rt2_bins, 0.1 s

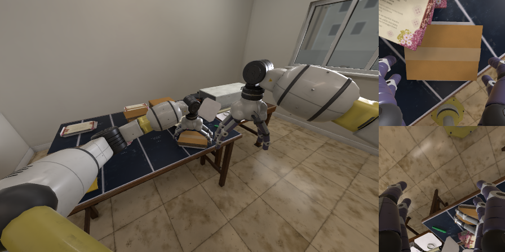R 742 0 250, 0 0 -100, -35 94 0, 202, tips 29 -117 235, 29 116 235, -29 116 235, -29 -116 235. L 929 330 46, 25 5 -97, 22 -98 0, 202, tips 29 140 217, 29 -139 219, -29 -140 218, -29 138 218. Camera 154 35 667, 79 33 -52, 39 -92 0

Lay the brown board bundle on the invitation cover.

0 128 128 128 128 128 128 0 128 128 128 128 128 128 128 128 128 128 128 128 122 127 139 128 128 128 0 128 128 128 128 128 128 128 128 128 128 128 128
